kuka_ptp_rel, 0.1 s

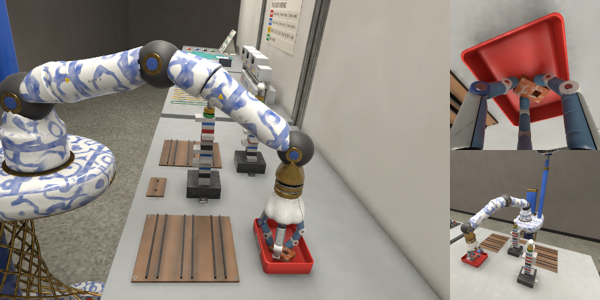R joints 11 65 -12 55 10 59 28, 659 -190 19, 3 -4 -100, 65 -76 5, 32, tips 0 -21 145, 22 12 147, -23 12 147. Torso joints 581. Base. Camera 441 -706 513, 12 89 -43, 99 -8 10

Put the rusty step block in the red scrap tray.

GRIP(33.7)
SET_thumb({thumb_x 0.0, thumb_y -1.1, thumb_z 1.1})
SET_middle({middle_x -1.5, middle_y -0.1, middle_z 0.2})
